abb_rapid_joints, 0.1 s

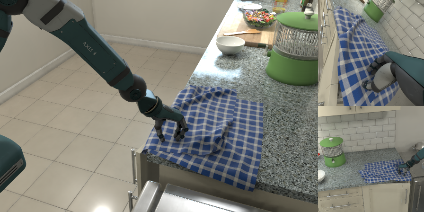R joints 54 28 116 -1 -1, 393 -433 926, 0 -2 -100, 60 -80 1, 30, tips 15 25 124, 21 70 125, 4 70 125. Torso joints 631. Camera -310 -640 1523, 79 27 -55, 33 -94 1
MoveAbsJ [53.9,27.8,116.0,-1.4,-1.0], vmax, fine, tool0;
g_MoveTo 30.5;
Set_thumb [15.2,24.6,124.1];
Set_index [21.2,69.9,125.4];
Set_middle [4.0,70.2,125.2];
Set_torso [630.7];

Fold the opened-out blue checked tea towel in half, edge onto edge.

MoveAbsJ [55.4,26.8,118.3,-2.9,-2.9], vmax, fine, tool0;
g_MoveTo 32.0;
Set_thumb [14.4,23.0,124.4];
Set_index [21.2,69.3,125.1];
Set_middle [5.0,70.2,125.2];
